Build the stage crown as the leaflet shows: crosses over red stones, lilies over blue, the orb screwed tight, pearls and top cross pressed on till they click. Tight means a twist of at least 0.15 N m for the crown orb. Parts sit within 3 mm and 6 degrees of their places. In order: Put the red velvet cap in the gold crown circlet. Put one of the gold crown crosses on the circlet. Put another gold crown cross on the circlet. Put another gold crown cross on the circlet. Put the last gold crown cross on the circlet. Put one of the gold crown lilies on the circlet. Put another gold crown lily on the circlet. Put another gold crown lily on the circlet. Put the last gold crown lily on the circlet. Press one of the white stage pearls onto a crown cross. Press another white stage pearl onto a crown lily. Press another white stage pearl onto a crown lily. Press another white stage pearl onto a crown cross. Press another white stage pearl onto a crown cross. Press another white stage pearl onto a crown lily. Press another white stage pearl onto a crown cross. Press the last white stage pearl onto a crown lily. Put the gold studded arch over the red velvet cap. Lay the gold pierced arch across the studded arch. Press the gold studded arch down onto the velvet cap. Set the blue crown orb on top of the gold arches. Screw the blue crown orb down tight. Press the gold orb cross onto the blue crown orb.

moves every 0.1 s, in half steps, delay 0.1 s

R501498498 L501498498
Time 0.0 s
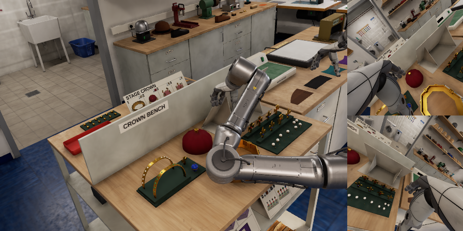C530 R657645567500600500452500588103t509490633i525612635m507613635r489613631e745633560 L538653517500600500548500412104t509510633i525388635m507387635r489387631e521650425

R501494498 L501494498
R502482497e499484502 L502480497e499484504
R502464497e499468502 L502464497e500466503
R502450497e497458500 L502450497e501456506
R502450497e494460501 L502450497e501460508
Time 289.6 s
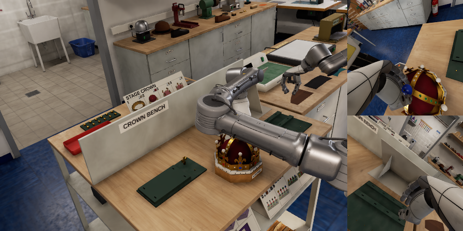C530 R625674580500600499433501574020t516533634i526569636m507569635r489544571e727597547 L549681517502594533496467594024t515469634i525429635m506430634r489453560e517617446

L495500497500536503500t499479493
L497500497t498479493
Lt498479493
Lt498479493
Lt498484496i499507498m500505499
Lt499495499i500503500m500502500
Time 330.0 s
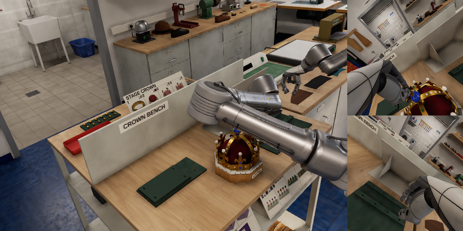C530 R625674580500600499433500574020t516533634i526569636m507569635r489544571e727597547 L549668518493599507568510428000t518455632i518442634m507451568r488454561e514597429

Lt504467482
L500498497t504467482
L500492497t504467482
L505488496t504467482
L508486493t504467482
L508490493t504467482
Lt505467482i507533480
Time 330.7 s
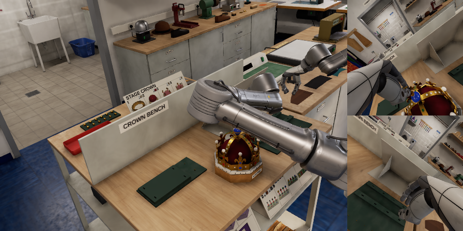C530 R625674580500600499433501574020t516533634i526569636m507569635r489544571e727597547 L550667517493599507568510428000t518455632i518442634m507451568r488454561e514596429

Lt505467482
L500498497t504467482
L500498497t504467482
L496502498t504467482
L494506500499500498500t504467482
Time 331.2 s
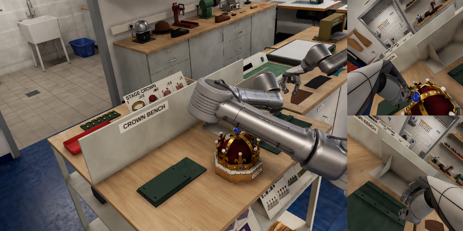C530 R625674580500600499433501574020t516533634i526569636m507569635r489544571e727597547 L550666517493599507568510428000t518455632i518442634m507451568r488454561e514595429

L493508498t504467482
L493506498t504467482
L496504498t504467482
L499502498t504467482
L500502497t504467482
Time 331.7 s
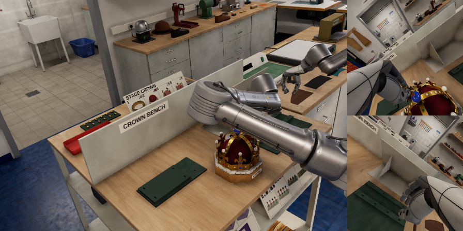C530 R625674580500600499433501574020t516533634i526569636m507569635r489544571e727597547 L549668518493600506568509428000t518455632i518442634m507451568r488454561e514597429

L499502496t504467482e501498502
Lt504467482
Lt504467482
Lt504467482
Lt504467482
L500500497t504467482
L502502496t504467482
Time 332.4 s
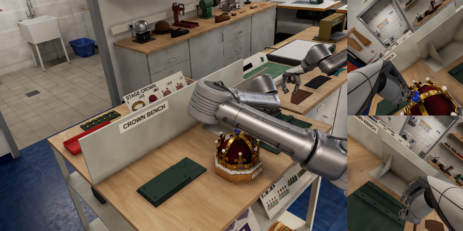C530 R625674580500600499433501574020t516533634i526569636m507569635r489544571e727597547 L549669518493600506568509427000t518455632i518442634m507451568r488454561e514597429

L502504496t504467482
L500506497t504467482
L500506497t504467482
Lt504467482
Lt504467482
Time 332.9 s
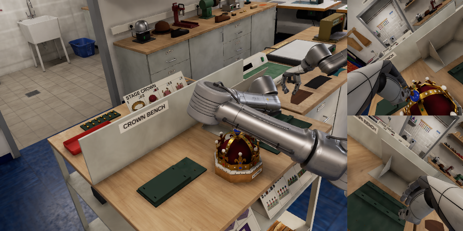C530 R625674580500600499433500574020t516533634i526569636m507569635r489544571e727597547 L549670518493600506568509428000t518455632i518442634m507451568r488454561e514597430

Lt504468482
Lt504468482
Lt503475488i505526486
Lt501491497i502509496
L500502497t500501500i499500500
Li499500500
Lt500501500i500500499
hold
Lt500502500i500498500
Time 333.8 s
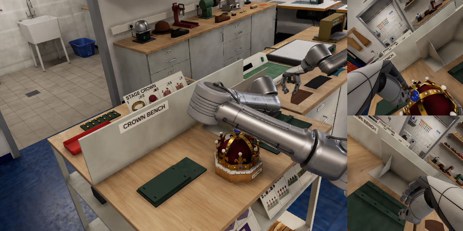C530 R625674580500600499433501574020t516533634i526569636m507569635r489544571e727597547 L549671518493600506568509428000t517458633i518440634m507451568r488454561e514598430

Lt499503499i499497500
Li499497500
Lt499504501i499497501m500500502r500501503
Lt499505501i499497501m500500504r500501506
Lt499504501m500501505
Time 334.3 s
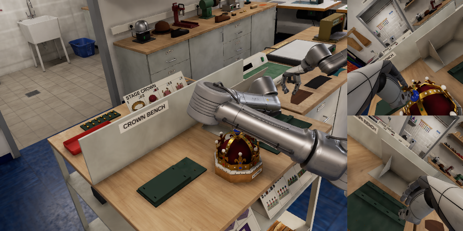C530 R625674580500600499433500574020t516533634i526569636m507569635r489544571e727597547 L549671518493600506568509427003t517462633i517435634m507452569r488454562e514598430

Lt500503501i500498501m500501508r501501506
Lr501501505
L500494497t500501501m499499504r500501504
L500474497m499500502r500501502
L498452494t500502500i500498500m500500502
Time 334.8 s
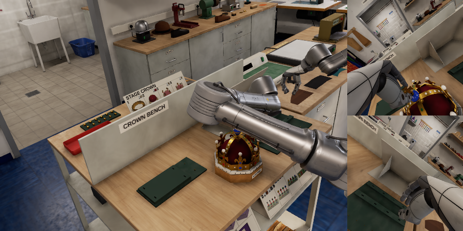C530 R625674580500600499433501574020t516533634i526569636m507569635r489544571e727597547 L549670518493600506568509427008t516466634i517432636m507452578r489456571e514598430

L477444483t499505500i499495500
L456446470499502498500t498509500i499491500m500500501
L431462456497502497500t498510500i499490500e481486422
L413482448496500495500t498511500i500489500e477498412
L406492446496500495500e476508410
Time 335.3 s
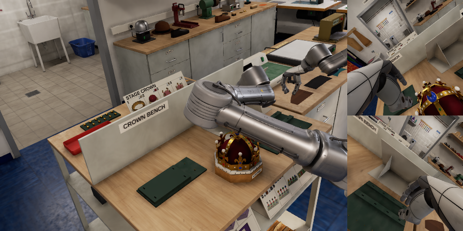C530 R625674580500600499433500574020t516533634i526569636m507569635r489544571e727597547 L538658511495600505568507427023t514476634i516422636m507453580r489457571e511592416

L406492446496502495500e480512412
L408490445e487510414
L411490445496502498500
L417492450
L428494456497500497500
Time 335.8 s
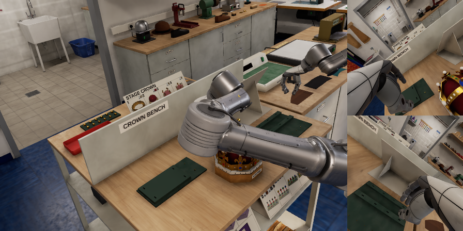C530 R625674580500600499433500574020t516533634i526569636m507569635r489544571e727597547 L513656496498600501567502425032t513482634i516416636m507453580r489457571e507594391

L450502469497500497500
L470508481
L488508492
hold
hold
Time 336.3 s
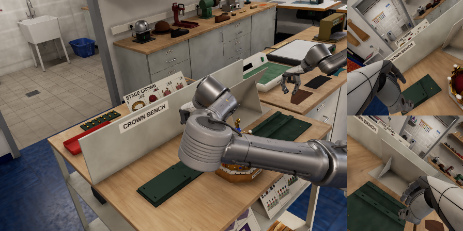C530 R624674580500600499433501574020t516533634i526569636m507569635r489544571e727597547 L503657491500600500566500425032t513482634i516416636m507453580r489457571e507596382

hold
hold
hold
hold
hold
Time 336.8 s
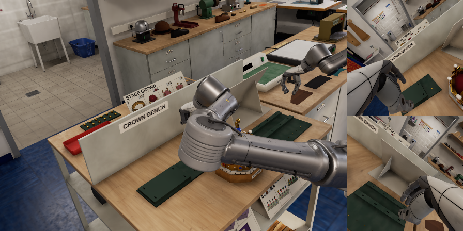C530 R624674580500600499433501574020t516533634i526569636m507569635r489544571e727597547 L503657491500600500567500425032t513482634i516416636m507453580r489457571e507596382

hold
hold
hold
hold
hold
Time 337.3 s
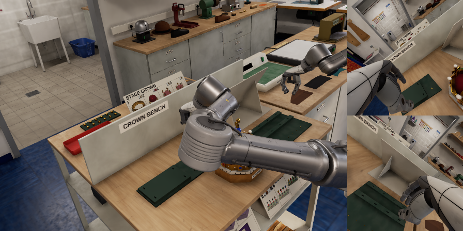C530 R625674580500600499433501574020t516533634i526569636m507569635r489544571e727597547 L503657491500600500567500425032t513482634i516416636m507453580r489457571e507596382

done
